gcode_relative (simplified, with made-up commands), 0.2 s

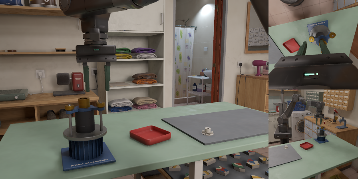R 492 466 223, 0 0 -100, -25 97 0, 46. Camera -165 350 318, 99 1 -16, 1 -100 -1

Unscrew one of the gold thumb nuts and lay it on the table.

G91 G1 X0.9 Y-0.9 Z-5.0 A0.0 B0.0 C0.0 S41.0
